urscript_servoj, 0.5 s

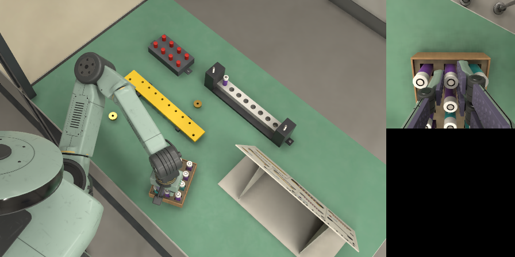R joints -27 106 68 141 63 91 50, 411 -207 68, 0 0 -100, -22 97 0, 16. Torso joints 611. Base. Camera 86 -452 1367, 38 20 -90, 53 -85 3
servoj([-0.4782, 1.8516, 1.1840, 2.4569, 1.0955, 1.5854, 0.8776])
rq_move(221)
set_torso([0.611])
set_base([0.000, 0.000, 0.0000])

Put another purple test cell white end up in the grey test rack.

servoj([-0.4939, 1.9146, 1.0386, 2.3512, 0.9538, 1.6711, 0.8671])
rq_move(232)
